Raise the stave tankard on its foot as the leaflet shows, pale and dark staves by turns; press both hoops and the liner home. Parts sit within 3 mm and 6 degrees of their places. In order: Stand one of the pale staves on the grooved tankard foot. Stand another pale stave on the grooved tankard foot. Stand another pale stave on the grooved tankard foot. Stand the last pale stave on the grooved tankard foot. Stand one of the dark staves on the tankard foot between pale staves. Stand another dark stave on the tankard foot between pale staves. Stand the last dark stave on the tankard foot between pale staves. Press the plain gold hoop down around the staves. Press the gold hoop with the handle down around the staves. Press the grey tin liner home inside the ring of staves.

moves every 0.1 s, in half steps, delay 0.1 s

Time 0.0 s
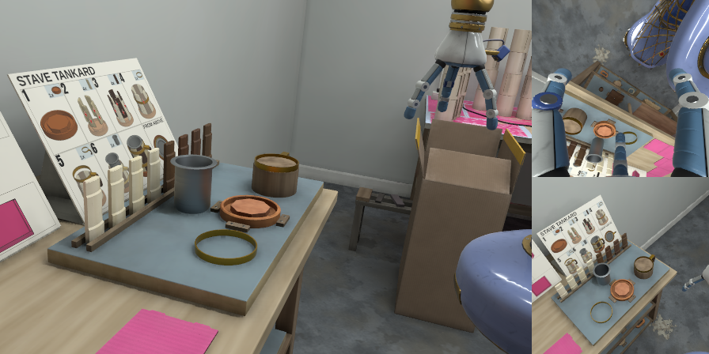C519 R590540477496600500476499403142t500418647i571541647m429541647e627451409

hold
B503499499
B510495497
B520489494
B529484491
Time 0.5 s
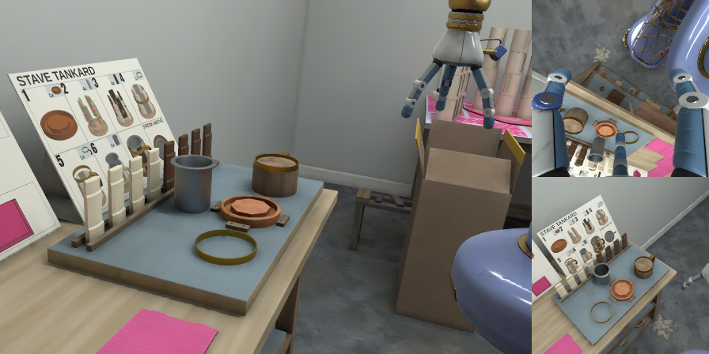C519 R588540479496600500476499403142t500418647i571541647m429541647e626451411

B536481489
B541479488
B544477487
B544477486
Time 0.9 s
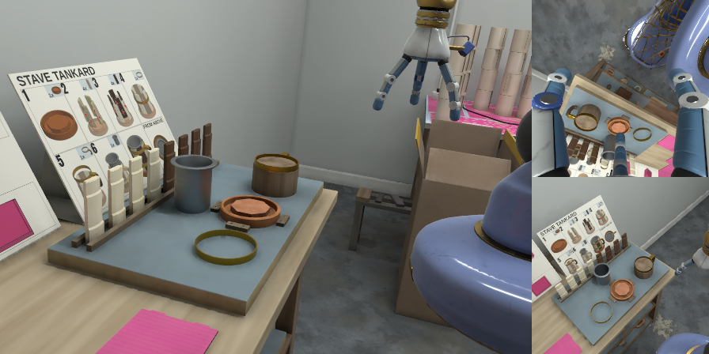C519 R577540492496600500473499404142t500418647i571541647m429541647e614451422

B541478487
B536481489
B528485492
B519490494
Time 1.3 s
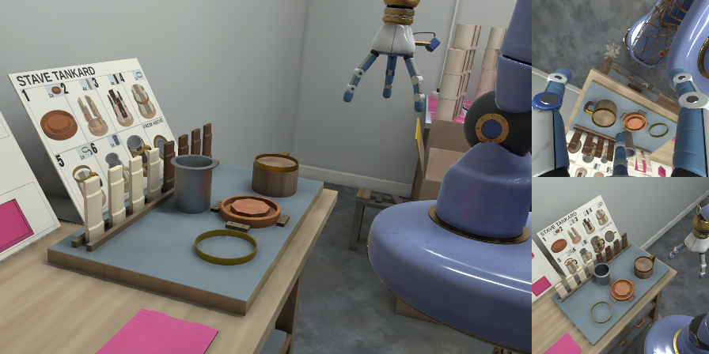C519 R566540507496600500469499405142t500418647i571541647m429541647e600451436

B510495497
hold
hold
hold
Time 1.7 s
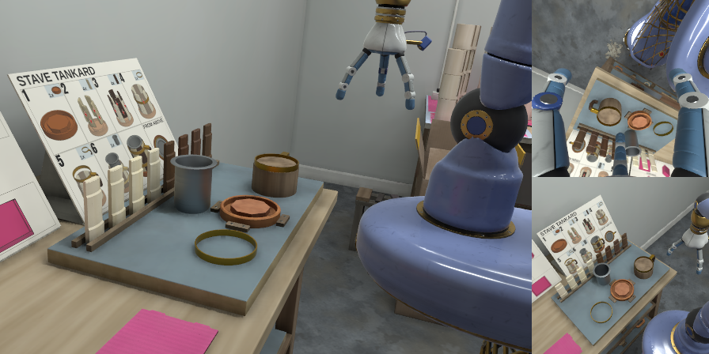C519 R564540510496600500468499405142t500418647i571541647m429541647e596451440

hold
hold
R496498499500502500500t500502500i499499500m501499500
R489498498500506500500t500507500i494497500m506497500
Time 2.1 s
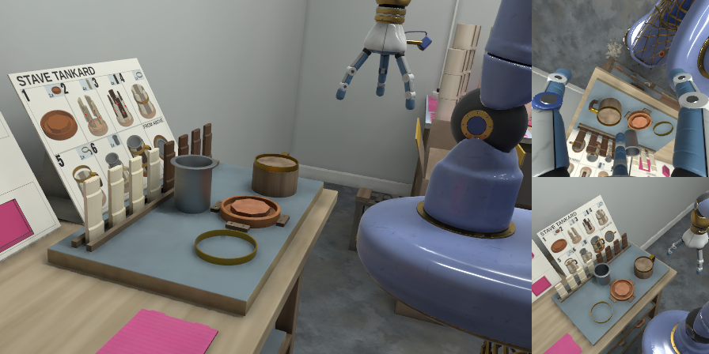C519 R564540510496600500468499405142t500418647i571541647m429541647e596451440

R469500493500512500500t500512500i490494500m510494500
R449500488500520500500t500511500i490495500m510495500
R426498480500530500500t500508499i491495499m509495499
R410496476500536500500t500506500i491495500m509495500
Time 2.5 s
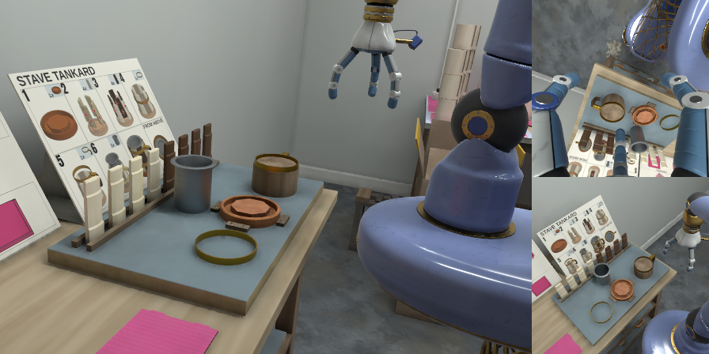C519 R555540508497600501457499410122t500431647i560535647m440535647e594451441

R399496477500538500500t500505500i491494500m509494500
R393498477499540501500t500506500i490494500m510494500
R393502471500542503500t500507500i490494500m510494500
R397504467500542503500t500508500i490494500m510494500
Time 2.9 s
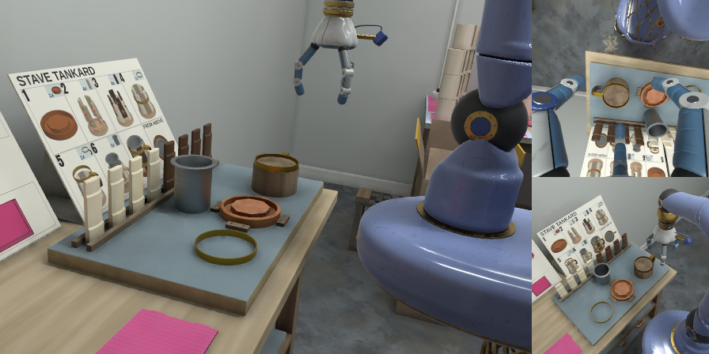C519 R534539502497600502433499426099t500439647i548528647m452528647e586451446

R397502467500540503500t500508500i490494500m510494500
R394500470499540501500t500508500i490494500m510494500
R396502471499542501500t500508500i489494500m511494500
R396506474500542503500t500509500i489494500m511494500
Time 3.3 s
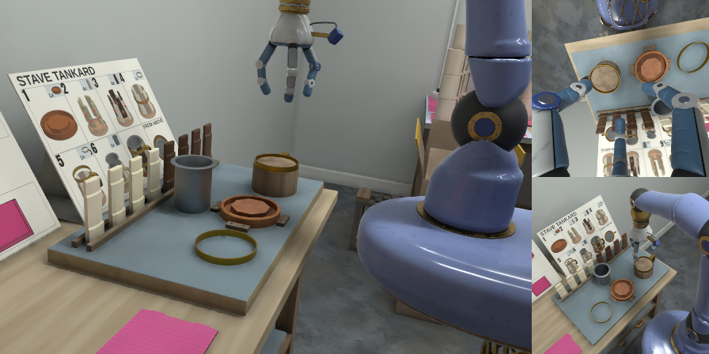C519 R512540494498600502414500449073t500449647i536520647m464521647e575453451

R394506476500542503500t500512500i489494500m511494500
R393506477500540503500t500512500i489494500m511494500
R392508479501540501500t500512500i495497500m505497500
R393514480501542501500t500512500i495497500m505497500
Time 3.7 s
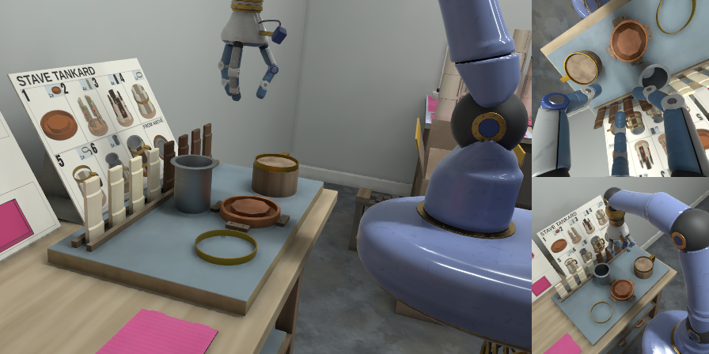C519 R489541488499600503403499477044t500463647i523513647m477513647e559458455

R394532478500542503500t500512500
R400554475500542503500t500506498i490494496m510494496
R401570474500540503500t500502500i499500500m501499500
R406578475500538503500t500502500
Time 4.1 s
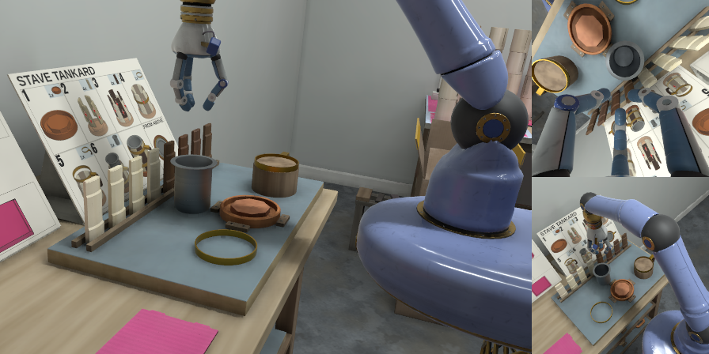C519 R466550482500600504400500509026t500475646i517509645m484509645e541469456

R419578482500532503500
R436568490500526503500i502501500m498501500
R460546496500516503500
R480524498500508503500
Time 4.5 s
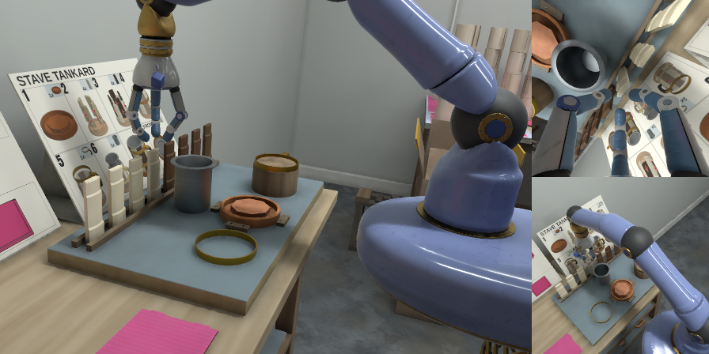C519 R450565478501600503405500530029t500477646i520512647m481511647e525484456

R493510499
R497506500501500501500
hold
hold
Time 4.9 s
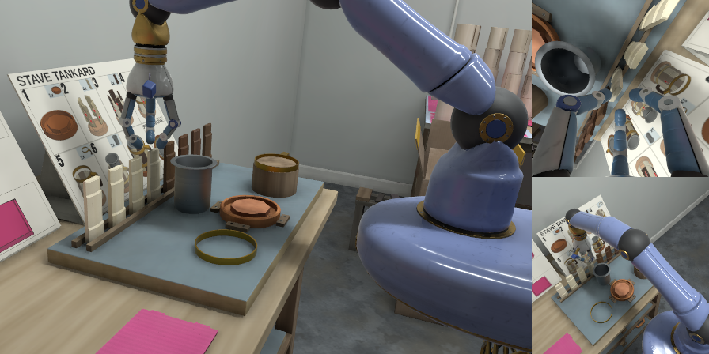C519 R448567478500600504405499532030t500477646i520512646m480511646e523487456

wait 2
Rt500498500i492495500m507496501
Ri493496501
Ri493495500m508496500
Ri495497499m506497499
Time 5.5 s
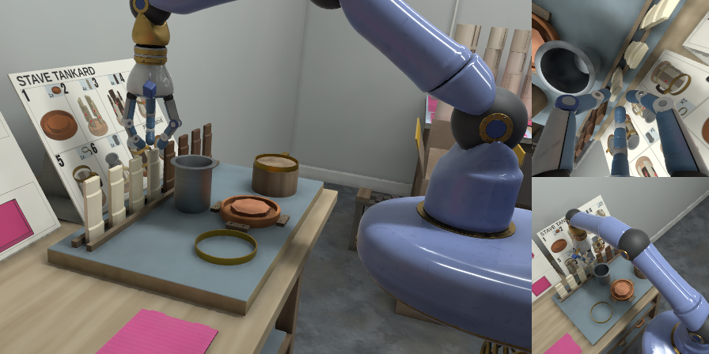C519 R448567478500600504405499532023t500475646i514508647m485508648e523487456

Ri497498499
Ri498499500
hold
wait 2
R500516497
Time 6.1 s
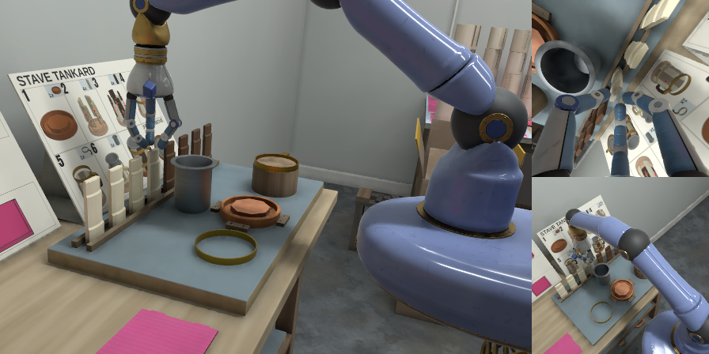C519 R448567478500600504405499532016t500475646i510506647m490506647e523487456

R498532496
R497530497
R500520500
R500510500
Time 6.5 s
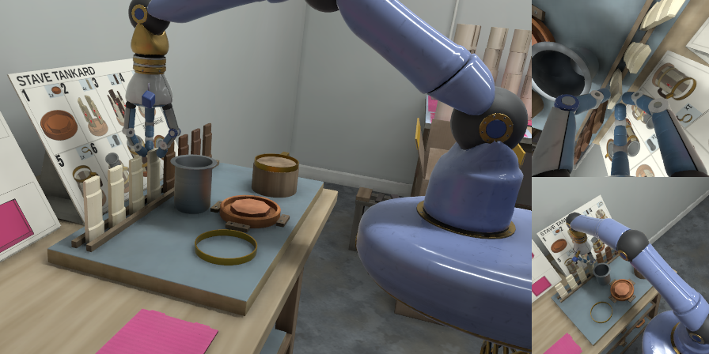C519 R447572477500600504405499532016t500475646i510506647m490506646e522488456

hold
R500500500
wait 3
Rt500505500i499500500
R501500499t500510500
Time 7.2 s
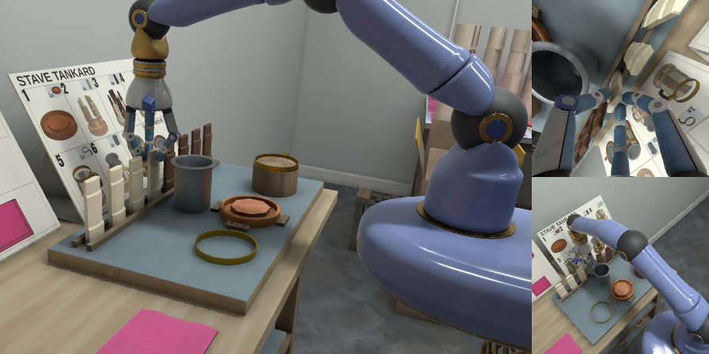C519 R447573478500600504405499532016t500475646i510506647m490506646e521489456

Rt500511500
Rt500501500i497498499m503498499
Rt500505496i487492493m512492493
Rt500512492i480487486m520487486
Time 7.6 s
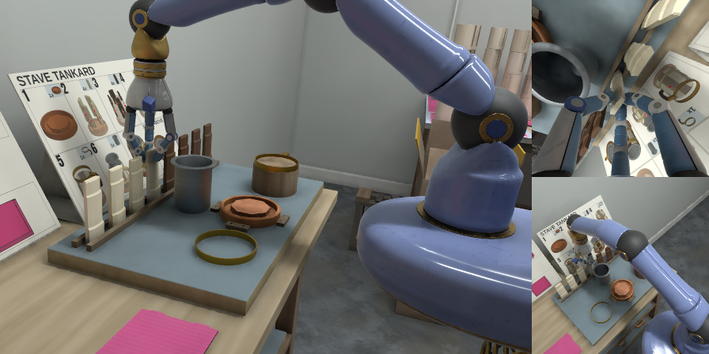C519 R448573477500600504405499532011t500483647i509507647m490507647e521489456

Rt500517490i480487484m520487485
Ri480488484m520488485
Rm521488485
hold
R500496500m520488485
R501490499
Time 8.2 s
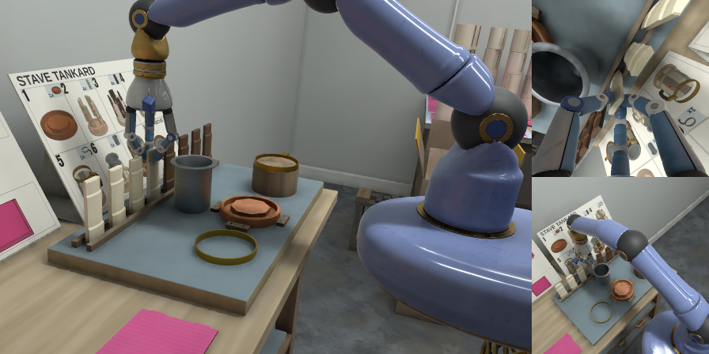C519 R448573477500600504405499532004t500482645i505503645m495503645e521489456

R500474497
R499454499
R497430500
R500408500
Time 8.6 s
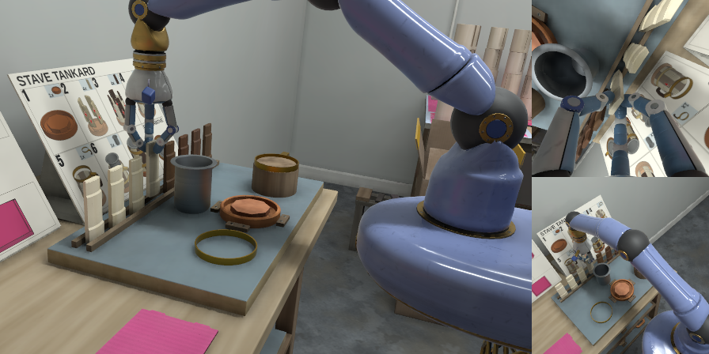C519 R448568477500600504405499532004t500482645i505503645m495503645e522487456

R511402500
R530410495
R553432490
R577458484
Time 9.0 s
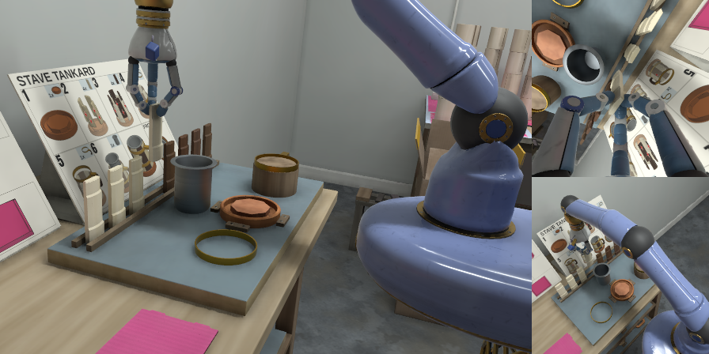C519 R450549477500600504405498532004t500482645i505503645m495503645e527481455

R598480482
R611492480
R617506480498500496500
R615522479
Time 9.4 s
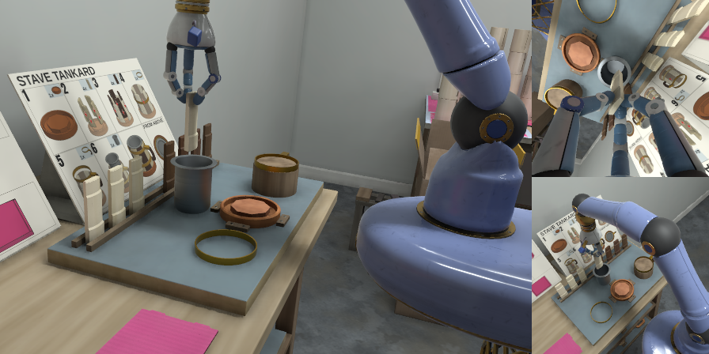C519 R469543473499600504405498532004t500482645i505503645m495503645e545465450

R613546482
R611570483
R601580485
R583576484500498497500
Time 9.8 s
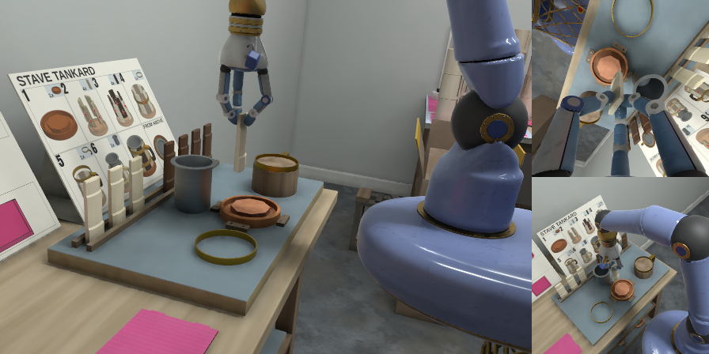C519 R494553469500600504405499532004t500482645i505503645m495503645e563456447

R559558487
R534534493
R515518498
R506514500
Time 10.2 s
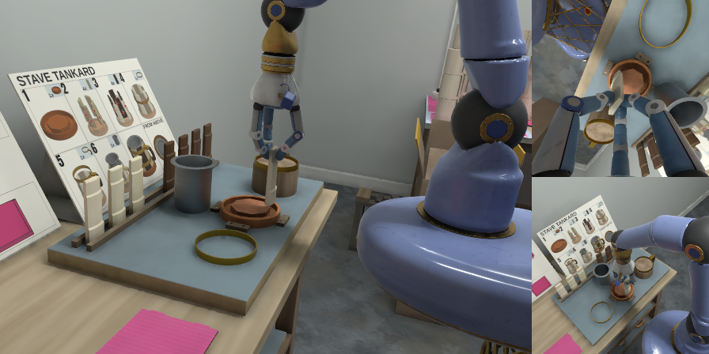C519 R507565466501600504405500531004t500482645i505503645m495503645e568454446

R501512499
R500506500
R500502500
hold
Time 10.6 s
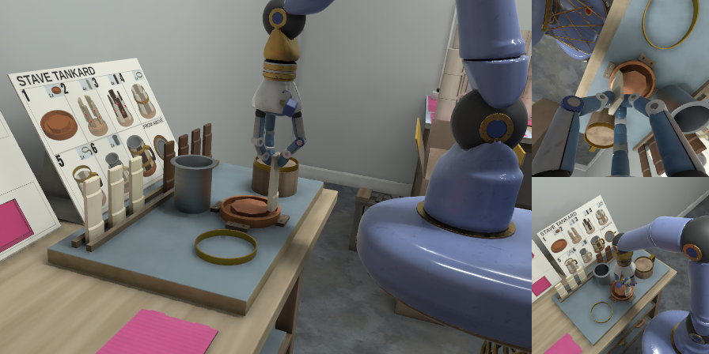C519 R508568466501600504405500531004t500482645i505503645m495503645e566455447

R500500500
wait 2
R500500500500502500500
hold
R500504500500502500500
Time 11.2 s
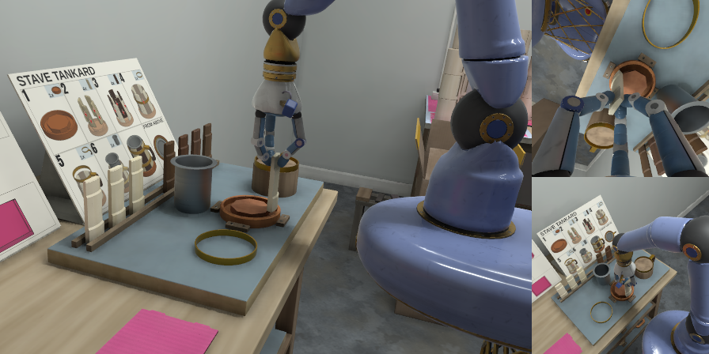C519 R508568466501600504405500532004t500482645i505503645m495503645e566455447

R500508500
R500510500
R500510500
R499510499
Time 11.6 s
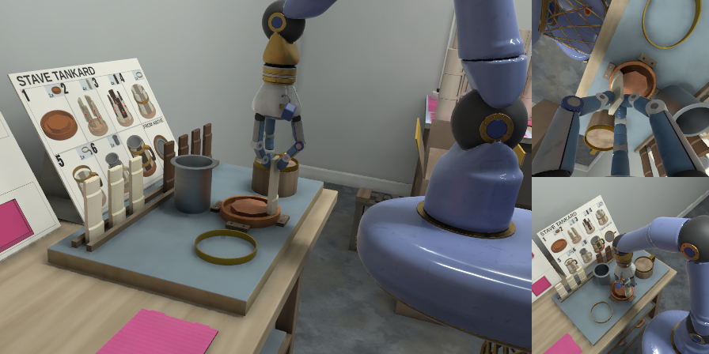C519 R508570466501600504405500533004t500482645i505503645m495503645e565455447

R500510500
R500508500
R500506500
hold
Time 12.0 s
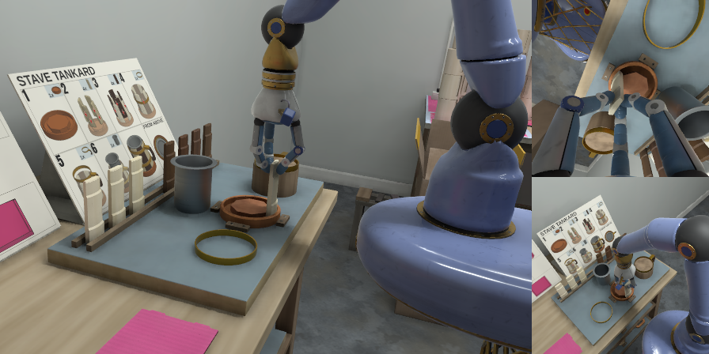C519 R507572466501600504405500533004t500482645i505503645m495503645e564456447

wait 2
Rt500493500i505503502m495503502
Rt500491500
Rt500491500
Rt500496500
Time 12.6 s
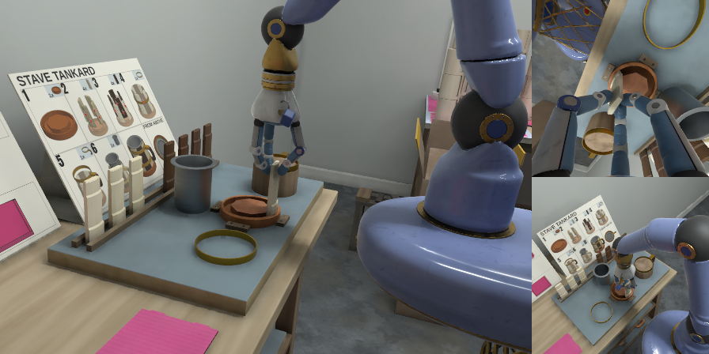C519 R507572466501600504405500533011t500477645i508505646m492505646e564456447

Rt500501501
hold
Rt500502501
hold
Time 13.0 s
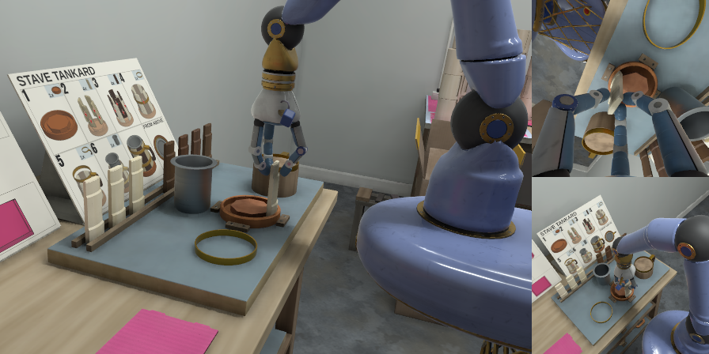C519 R507572466501600504405500533016t500475646i510506646m490506646e564456447

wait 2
R499498501
R496496502
R496490502
R500480500
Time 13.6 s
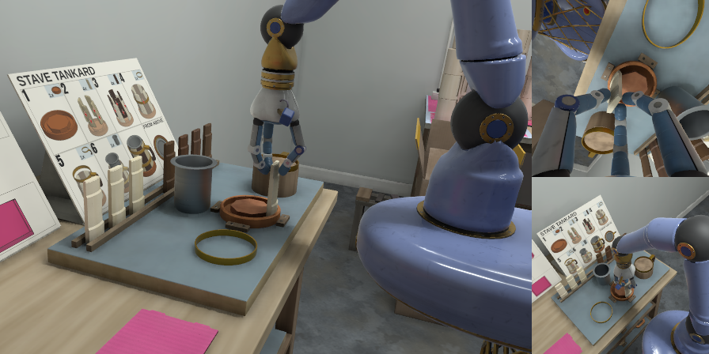C519 R507571466501600504405500533016t500475646i510506646m490506646e564456447

R501458501
R497438500
R482438499
R462448497
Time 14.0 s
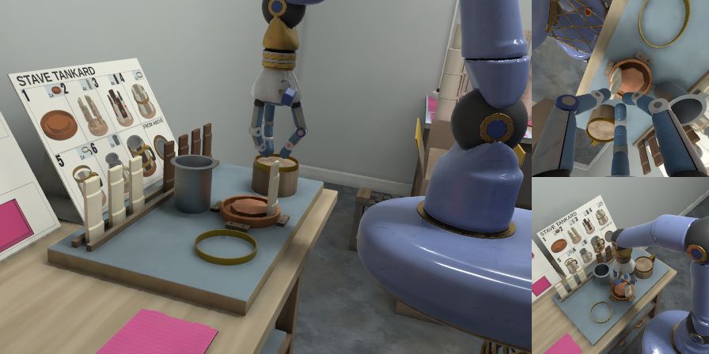C519 R506561466501600504405500533016t500475646i510506646m490506647e568454446

R433468495
R409484492
R391496491
R382500492
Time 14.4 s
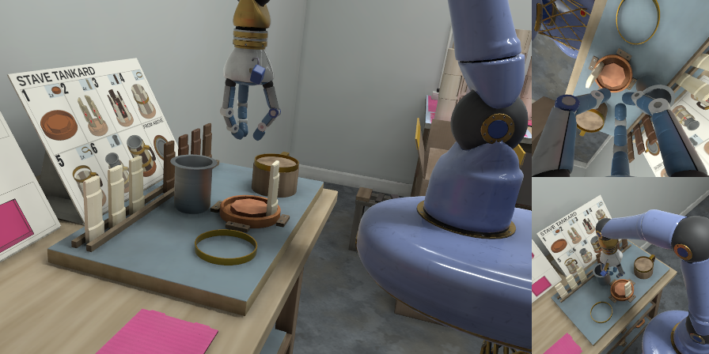C519 R491555465502600504405501533016t500475646i510506646m490506647e562456447

R379502492500500503500
R378504493
R378508493
R384516493500498503500
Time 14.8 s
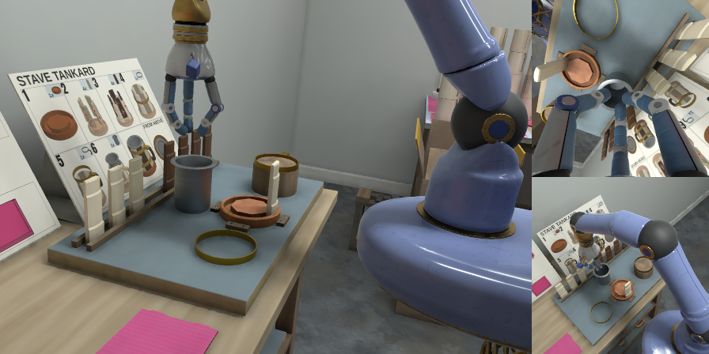C519 R465555464502600504406501533016t500475646i510506646m490506647e542467448

R398536492
R418554492
R446550496502500504500
R470534500
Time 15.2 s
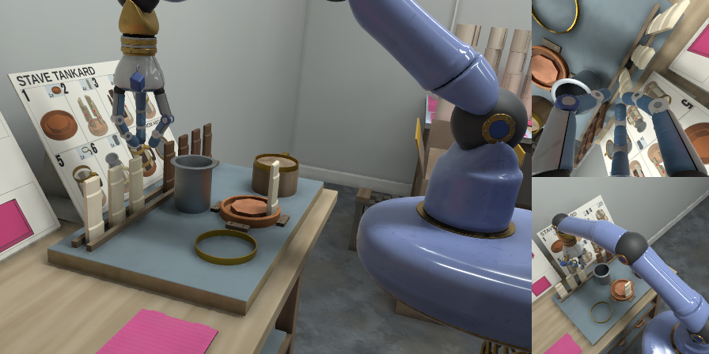C519 R446563462502600504405501532016t500475646i510506647m490506647e524484450

R489516500
R497510500
R500504500
hold
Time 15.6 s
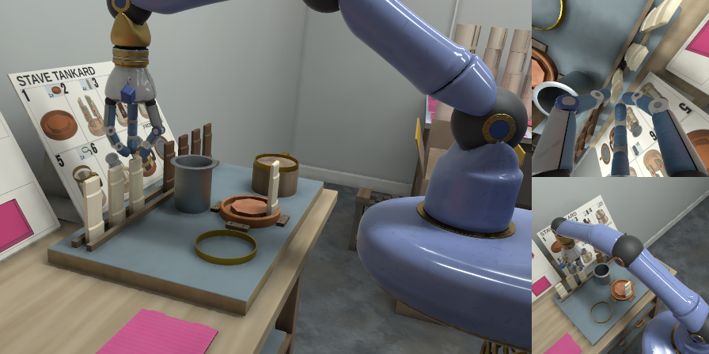C519 R443567462500600504405499532016t500475646i510506647m490506647e520488450

hold
hold
R499514501499500501500
R497528503499502501500
R497530503
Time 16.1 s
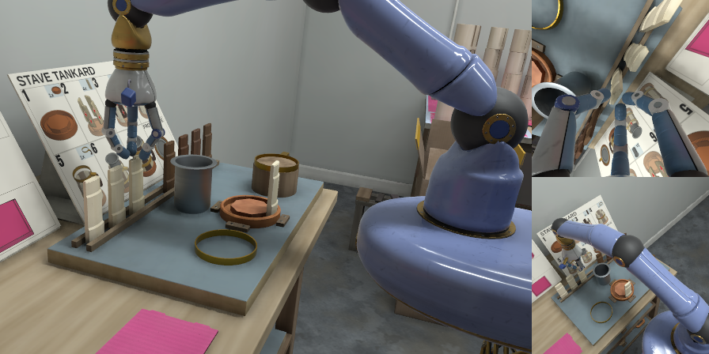C519 R443569462500600504405499532016t500475646i510506647m490506647e520489450

R499520501
R501510499
hold
hold
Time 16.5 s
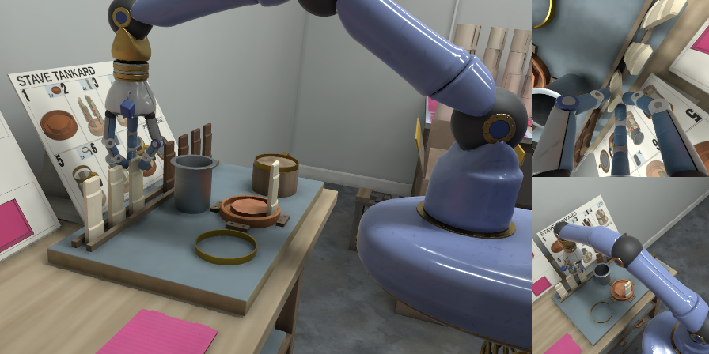C519 R443573462500600504406499533016t500475646i510506647m490506647e519490450

hold
R499500501t500505500m500499500
Rt500511500
Rt500512500
Rt500502498i494496497m506497497
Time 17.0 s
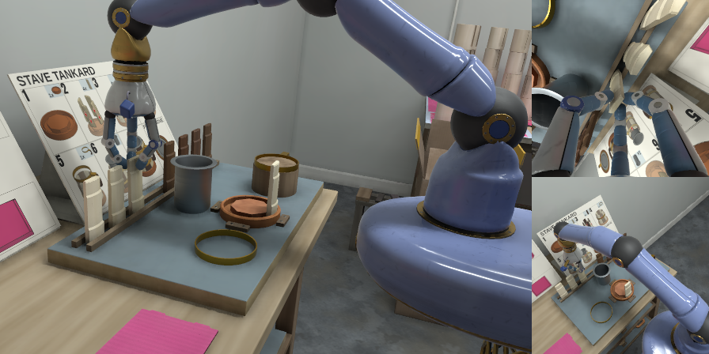C519 R442573462500600504406499533012t500482647i510506647m490506647e519490450

R500494500t500506495i485490491m515490491
R501486501t500514491i478486485m522486485
R501466499t500517491i480488485m520487485
R503446500500498500500i480488485m520488485
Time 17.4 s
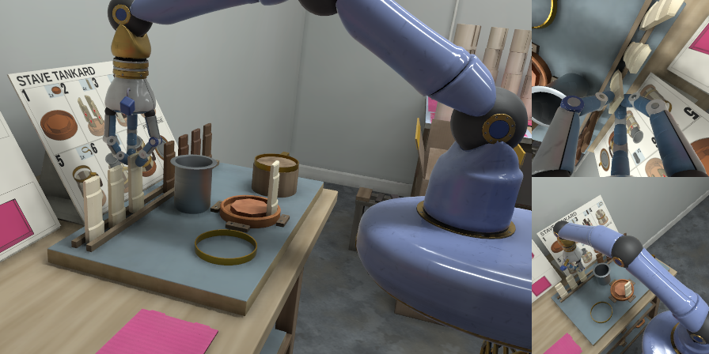C519 R443571462500600504406499533004t500482646i505503644m495503645e520490450

R511422502500492500500
R526406508500482500500
R546400515500464500500
R567408522501446499500
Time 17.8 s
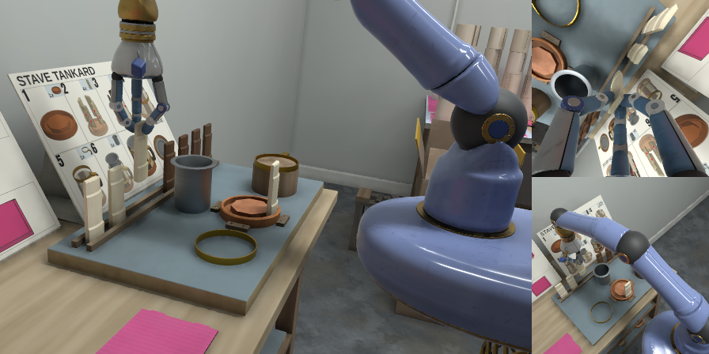C519 R446554463499600504403498523004t500482646i505503644m495503644e524484451

R587426526501432499500
R600448527500422497500
R606476527501418496500
R604500526501418496500
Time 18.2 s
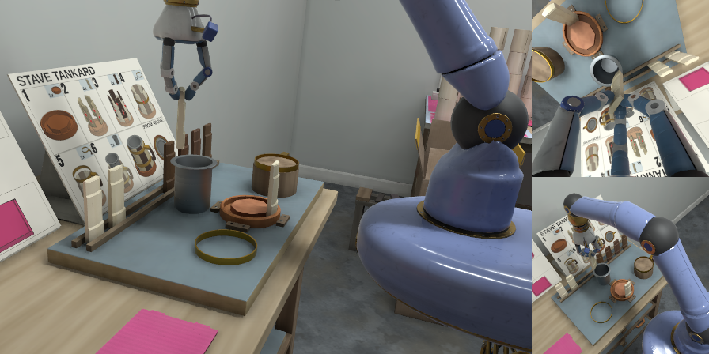C519 R466540470497600503404498472004t500482646i505503644m495503644e541468453

R606530524501418496500
R606556524500418497500
R604576523500422497500
R599586523501430496500
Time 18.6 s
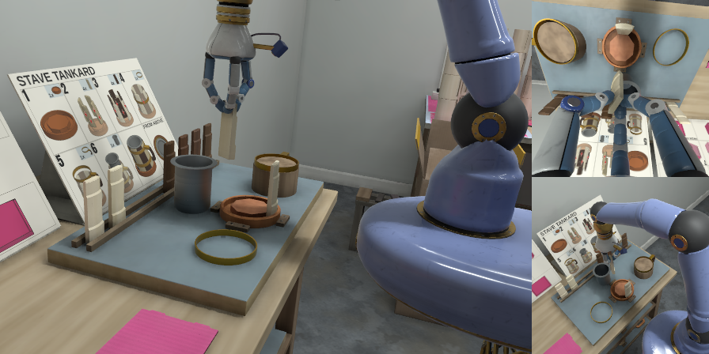C519 R489548477496600502436499423004t500482646i505503644m495503644e558458453

R577580517503446497500
R551566509501464499500
R524542503500482500500
R509522503499494499500
